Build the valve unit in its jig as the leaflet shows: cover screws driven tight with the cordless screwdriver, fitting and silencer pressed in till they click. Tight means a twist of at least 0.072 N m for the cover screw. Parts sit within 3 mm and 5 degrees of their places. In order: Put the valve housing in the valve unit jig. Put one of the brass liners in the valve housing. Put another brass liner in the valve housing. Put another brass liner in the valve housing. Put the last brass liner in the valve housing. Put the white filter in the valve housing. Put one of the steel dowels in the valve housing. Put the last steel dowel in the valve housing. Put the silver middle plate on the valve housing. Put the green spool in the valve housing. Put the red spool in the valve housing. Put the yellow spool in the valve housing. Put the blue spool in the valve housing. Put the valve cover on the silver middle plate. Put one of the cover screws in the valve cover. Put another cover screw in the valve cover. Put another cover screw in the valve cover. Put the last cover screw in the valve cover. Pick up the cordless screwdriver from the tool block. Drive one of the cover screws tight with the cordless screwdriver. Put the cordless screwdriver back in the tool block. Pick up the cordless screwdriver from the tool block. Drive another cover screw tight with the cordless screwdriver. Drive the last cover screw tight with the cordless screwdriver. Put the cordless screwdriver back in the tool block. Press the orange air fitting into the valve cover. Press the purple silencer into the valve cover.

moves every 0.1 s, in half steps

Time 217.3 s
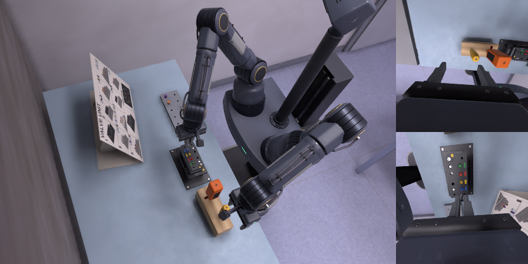C559 R526796406500600500409500459008e536695472 L565767328500600500458500591076e624680371

R530500419
R530504422
R525514436
R518522457
R509524478
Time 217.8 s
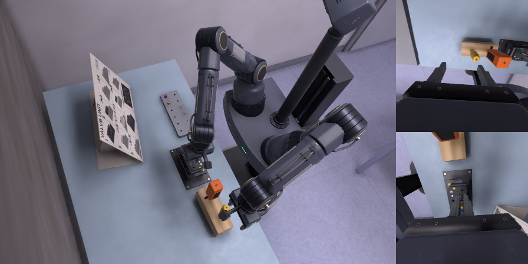C559 R533799388500600500409500459008e535701456 L565767328500600500458500591076e624680371

R503518494
R500510503
R502502504
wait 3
R500500503
hold
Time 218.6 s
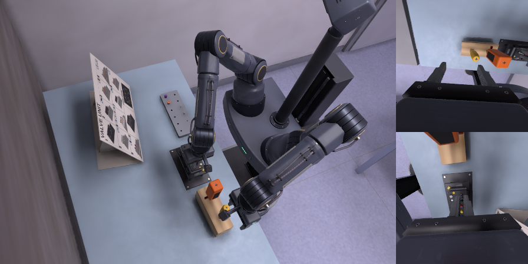C559 R533801387500600499409500459008e535702454 L565767328500600500458500591076e624680371

R500502506499500501500
R500502506
R499502504497500503500
R500504503
R500504503497500503500
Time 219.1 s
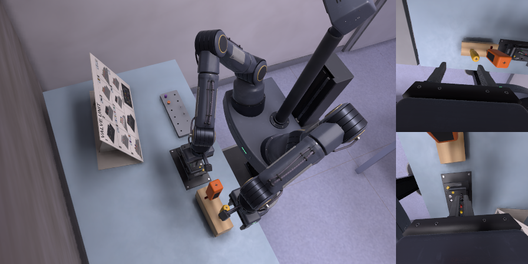C559 R533802387498600498409498459008e535702455 L565767328500600500458500591076e624680371

R500502503
R500500503
R500500503499500501500
hold
hold
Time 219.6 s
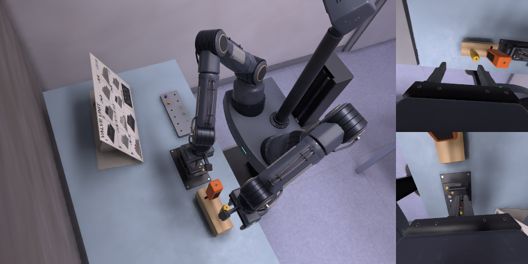C559 R532803388497600497409496459008e535701455 L565767328500600500458500591076e624680371

hold
R501500501
R501502501499500499500
R503502500496500499500
R503502500496500499500
R501502501
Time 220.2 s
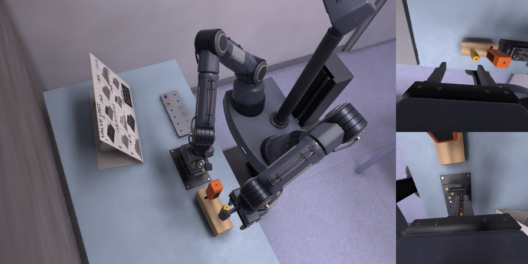C559 R533804387498600495409496459008e535701455 L565767328500600500458500591076e624680371

R502504504
R503504503
R501504501
R501504501
R501502501
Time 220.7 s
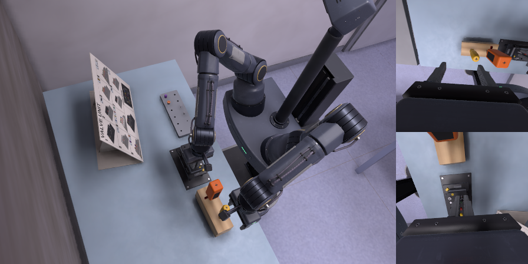C559 R533805387498600495409496459008e535702455 L565767328500600500458500591076e624680371

R501502501
R501502501
R500504503
R500504503
R500504503
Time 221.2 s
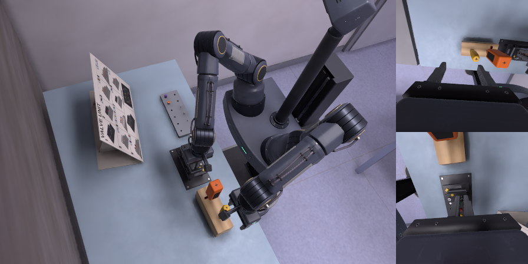C559 R533806387498600495409496459008e534702455 L565767328500600500458500591076e624680371

R501504501
R501504501
R501504501
R501504501
R501504501
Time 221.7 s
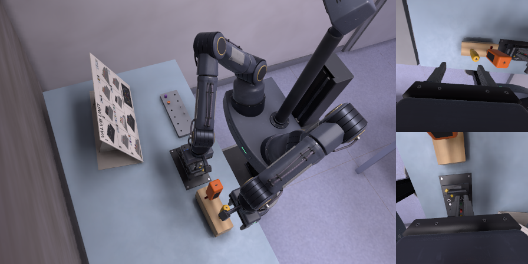C559 R533808387498600495409496459008e534703454 L565767328500600500458500591076e624680371

R501504501
hold
R503502503
R502502504
R500502503
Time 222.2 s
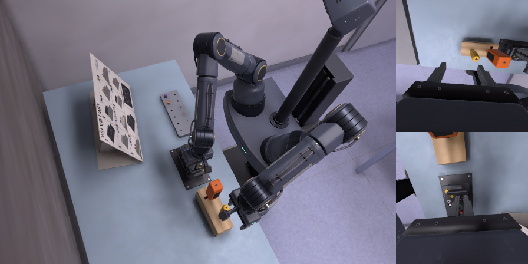C559 R533809387498600495409496459008e534703453 L565767328500600500458500591076e624680371

R500502503
hold
R501498501
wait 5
R501498501500500500515
R501496501500500500509
hold
R502498504
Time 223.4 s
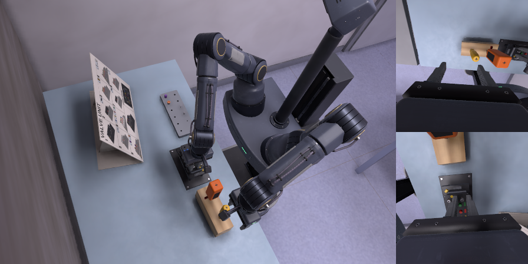C559 R533808387498600495409496459023e534703453 L565767328500600500458500591076e624680371

hold
hold
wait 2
R501490501
R502478504
R501466520
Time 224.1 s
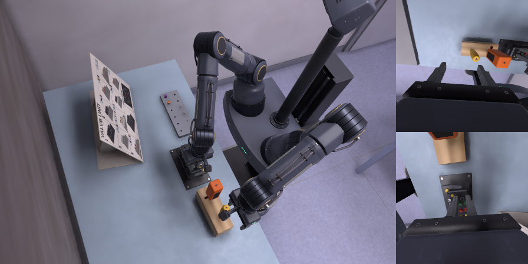C559 R533806387498600495409496459017e534702454 L565767328500600500458500591076e624680371

R499462540500500500503
R495472568501500499500
R493488591504500498505
R492496601504500498500
R493496599504500498507
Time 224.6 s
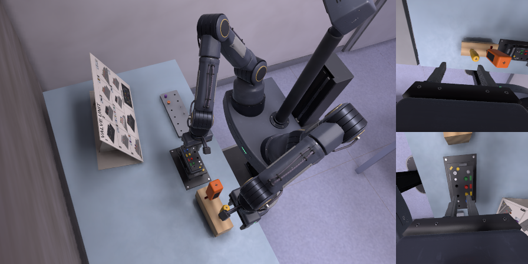C559 R531801405499600497409497459022e536695470 L565767328500600500458500591076e624680371

R493498599
R493500599504500498500
R491506597
R489514595
R486522596
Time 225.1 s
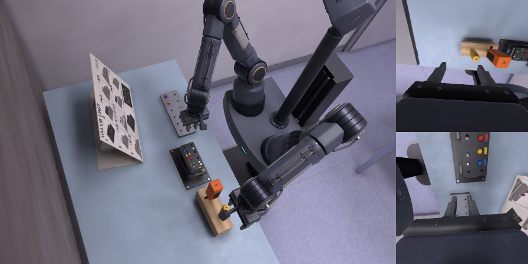C559 R528802431500600499409499459024e541690488 L565767328500600500458500591076e624680371

R487524591
R486528593
R485532591
R485534591
R486536584
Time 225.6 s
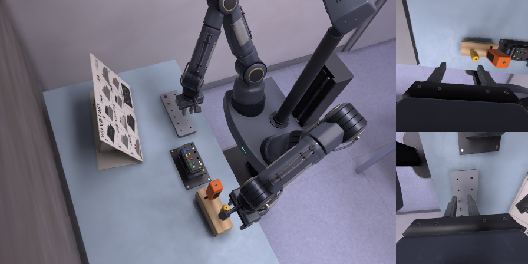C559 R524811456500600499409499459024e544690499 L565767328500600500458500591076e624680371

R490546561
R496554540503500500500
R498544520
R500528508
R502514504
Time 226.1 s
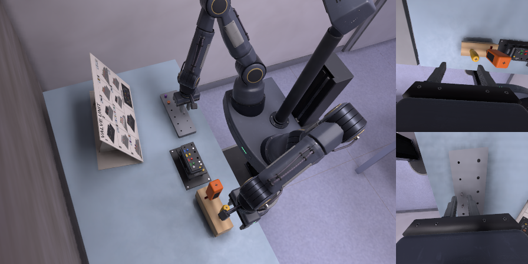C559 R522822465500600500409500459024e538694499 L565767328500600500458500591076e624680371

hold
hold
hold
R501504499
R501510499500500500503
R501518499
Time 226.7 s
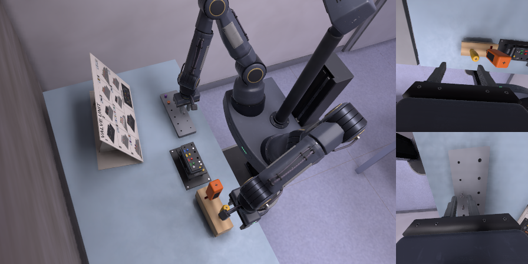C559 R522824465500600500409500459024e536695498 L565767328500600500458500591076e624680371

R503522500
R503520500
R501514499500500500495
R501506499
hold
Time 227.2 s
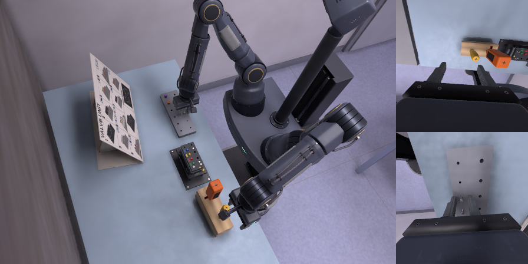C559 R522828465500600500409500459025e532698495 L565767328500600500458500591076e624680371

hold
hold
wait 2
R501500501499500501478
hold
hold
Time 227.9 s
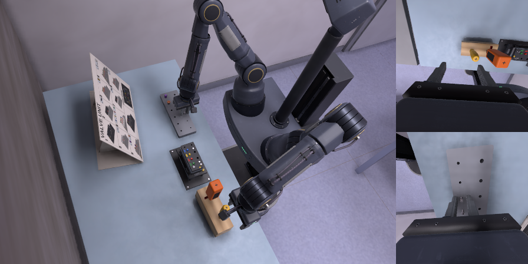C559 R522828465500600500409499459014e532698494 L565767328500600500458500591076e624680371

hold
hold
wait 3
R503490500
R501480499
R501460501
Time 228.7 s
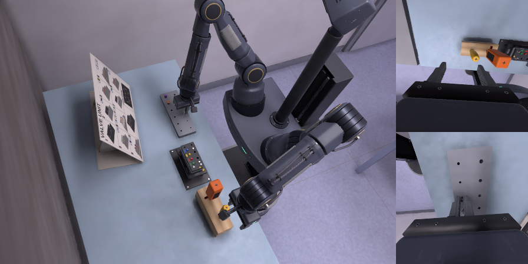C559 R522826465500600500409499459008e534696496 L565767328500600500458500591076e624680371

R501444499
R502432483
R500430462
R496440439
R493454424
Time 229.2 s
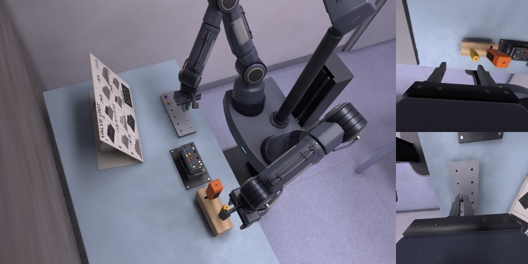C559 R522810457499600500409499459008e545690500 L565767328500600500458500591076e624680371

R493462418
R493464421
R495462420
R496462418
R499468415
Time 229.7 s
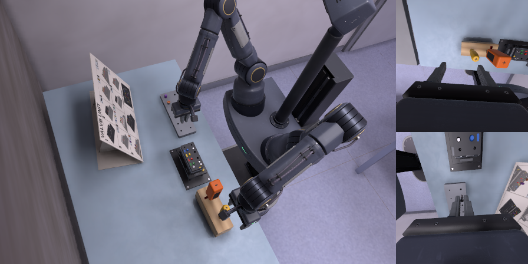C559 R520800435500600500409500459008e541690491 L565767328500600500458500591076e624680371

R503476413
R508484410
R511492416e475520445
R514504431
R512516451
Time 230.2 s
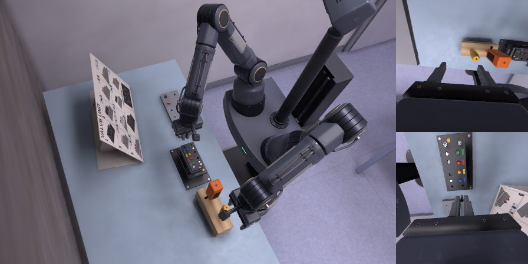C559 R522797413500600500409500459008e536695477 L565767328500600500458500591076e624680371

R507522474
R504520493
R501510501
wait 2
R500500503
hold
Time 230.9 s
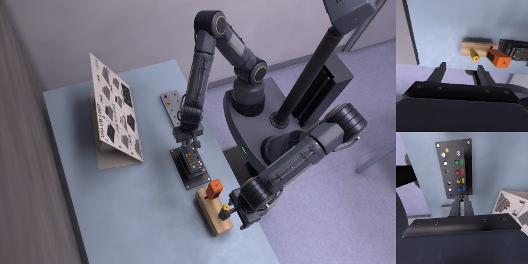C559 R523801410500600500409499459008e534697473 L565767328500600500458500591076e624680371

R500502503499500501500
R501504501497500503500
R503504503497500503500
R503502503497500503500
R500500503497500503500
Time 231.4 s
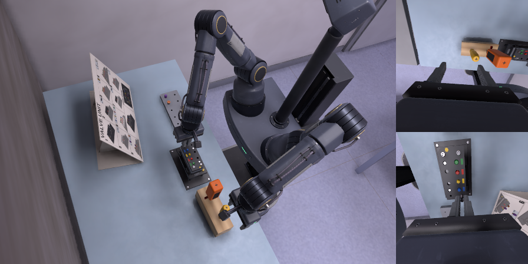C559 R523802410497600498409497459008e534696473 L565767328500600500458500591076e624680371

R500500503
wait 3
R501500501
hold
R500500500
R501502499
hold
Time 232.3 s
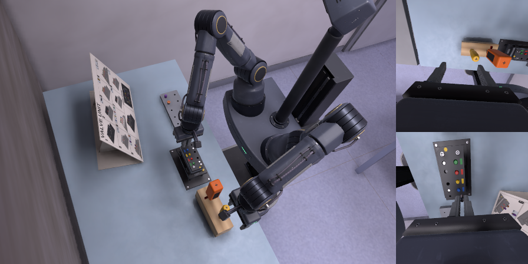C559 R523803410497600497409496459008e534696473 L565767328500600500458500591076e624680371

R501504501
hold
R501504501
R501504501
R501504501
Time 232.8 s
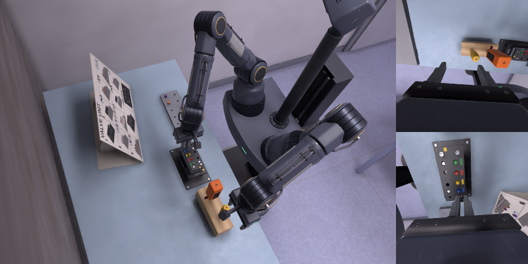C559 R523804409497600497409496459008e534697472 L565767328500600500458500591076e624680371

R503504503
R503504503
R501504501
R501504501
hold
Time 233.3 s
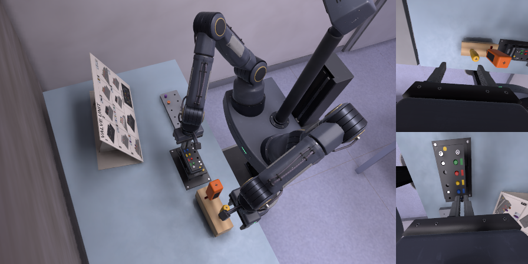C559 R523805410497600497409496459008e533697471 L565767328500600500458500591076e624680371

R501502501
R501504501
R500504503
R500504503
R501504501
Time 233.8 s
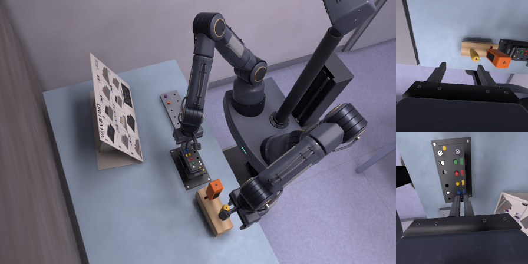C559 R523807410497600497409496459008e533698471 L565767328500600500458500591076e624680371

R501504501
R501504501
hold
R501502501
hold
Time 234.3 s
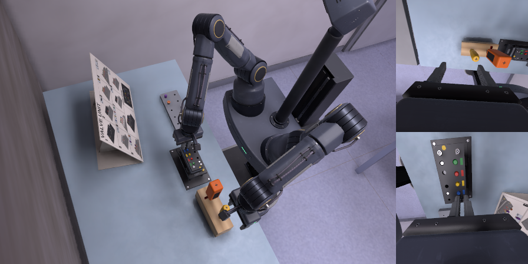C559 R523808410497600497409496459008e533698470 L565767328500600500458500591076e624680371

hold
hold
R501498501500500500515
R501498501500500500509
hold
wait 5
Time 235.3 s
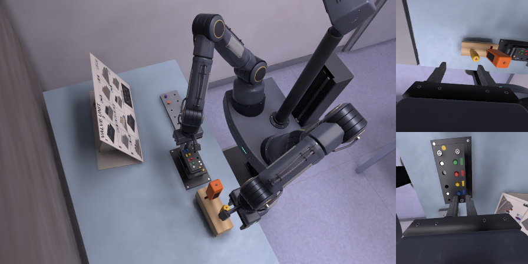C559 R523808409497600497409496459017e533698470 L565767328500600500458500591076e624680371

R501490501
R503480506500500500505
R508466518
R513462536501500499506
R521474560501500496500
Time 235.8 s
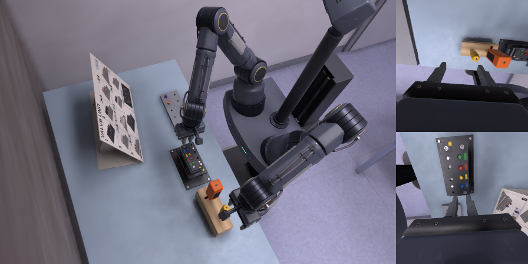C559 R524801415498600498409497459023e536695475 L565767328500600500458500591076e624680371

R525490582504500496506
R517502591503500497500
R507510596503500497500
R499516596
R492520595
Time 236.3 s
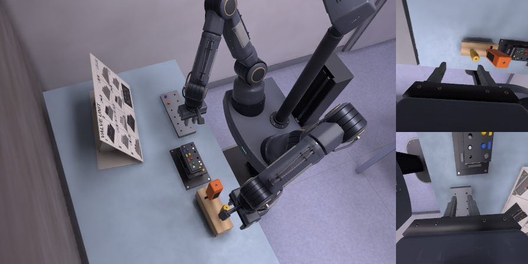C559 R527803439500600500409500459025e542690491 L565767328500600500458500591076e624680371

R486522593
R480522590
R479522589
R480522587
R482526586
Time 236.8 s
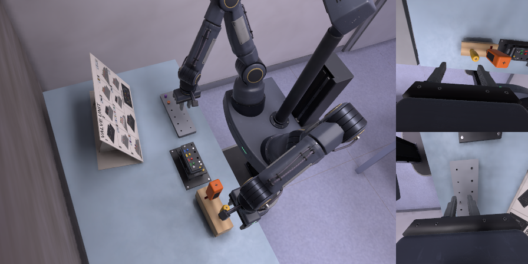C559 R521810462501600500409500459025e546689502 L565767328500600500458500591076e624680371

R483534582
R487546561
R493554537
R497546519
R499528507
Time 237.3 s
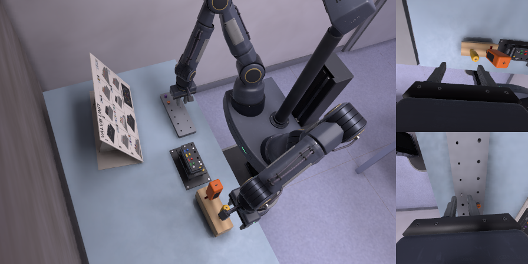C559 R518822474501600500409501459025e540694505 L565767328500600500458500591076e623680371

R503512503
hold
hold
R500498500
R500500500500500500503
R500504500
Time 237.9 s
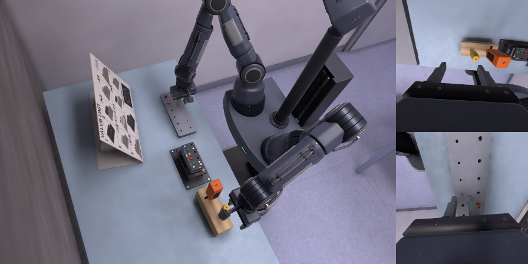C559 R518823474500600500409500459025e539695504 L565767328500600500458500591076e624680371

R500510500499500501497
R500518500
R503524500500500500500
R501520501
R501512501
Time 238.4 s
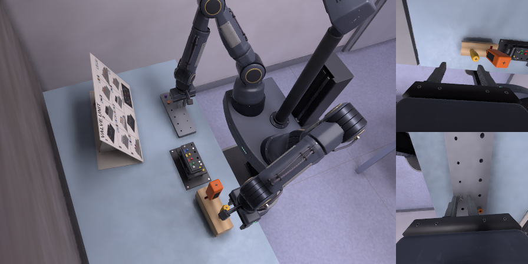C559 R518828474500600500409500459022e534697502 L565767328500600500458500591076e624680371

hold
hold
hold
R501500501500500500478
hold
hold
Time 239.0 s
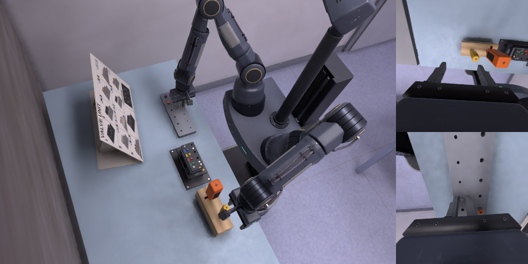C559 R518828474500600500409500459010e534698502 L565767328500600500458500591076e624680371

hold
hold
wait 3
R503490500
R503480500
R501462501
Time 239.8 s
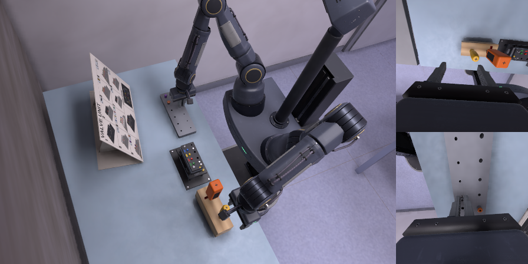C559 R518826474500600500409500459008e536697503 L565767328500600500458500591076e624680371

R503448497
R505434483
R508430464
R512440446
R515456430
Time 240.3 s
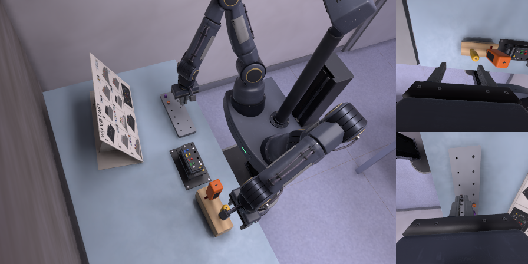C559 R520810465500600500409500459008e547689505 L565767328500600500458500591076e624680371

R515466421500502500500
R516468420
R515468421
R513470423
R513472423
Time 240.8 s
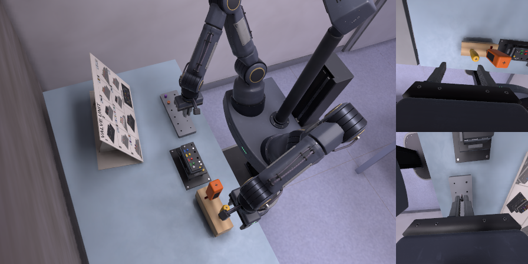C559 R523801444500600500409500460008e546689497 L565767328500600500458500591076e624680371

R516472417
R517474416
R517478416
R517486416
R517496418e472518445
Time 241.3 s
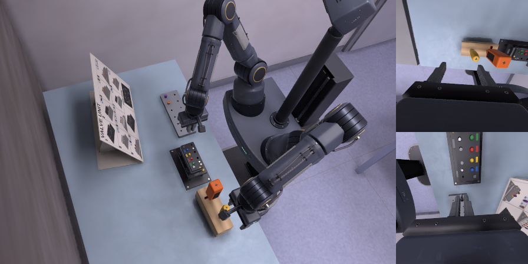C559 R527796422500600500408500460008e541690485 L565767328500600500458500591076e624680371

R517510434
R513520453
R509522476
R503518494
R500510503
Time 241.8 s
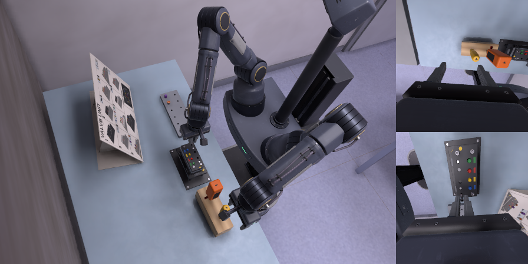C559 R530801413500600500408500460008e536694475 L565767328500600500458500591076e624680371

R500504503
hold
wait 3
R503500503499500501500
R503500503497500503500
R504502504497500503500
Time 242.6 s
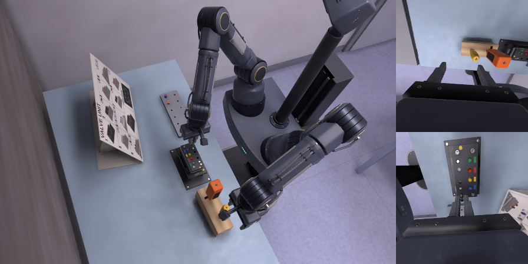C559 R530802413499600499409499460008e537694475 L565767328500600500458500591076e624680371

R503502503497500503500
R503502503497500503500
R503502503497500503500
hold
R502500504
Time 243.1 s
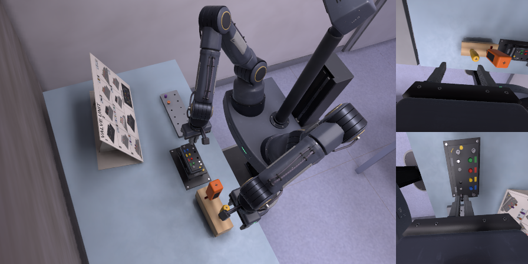C559 R530802413497600497409496460008e537693475 L565767328500600500458500591076e624680371

hold
hold
R501498501
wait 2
R500500500
hold
